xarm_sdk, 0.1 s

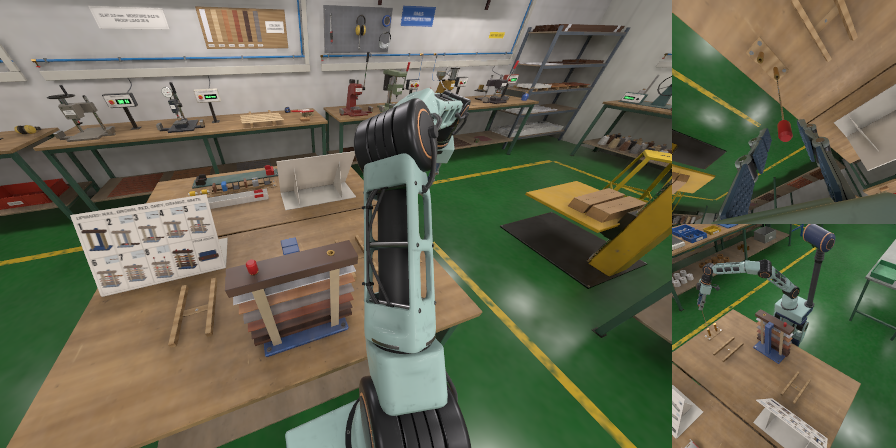R 579 -416 336, 37 -20 -91, 48 87 0, 48. Base. Head -20 39. Camera 1 106 717, 73 -26 -63, -33 -94 0
arm.set_servo_cartesian([579.1, -415.5, 335.6, 179.9, 24.8, 151.0])
arm.set_gripper_position(298)
base.move(0.0, 0.0, 0.0)
head.move(-19.5, 39.0)

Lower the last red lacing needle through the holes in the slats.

arm.set_servo_cartesian([579.0, -415.4, 336.7, 179.8, 24.9, 150.7])
base.move(0.0, -0.1, 0.0)
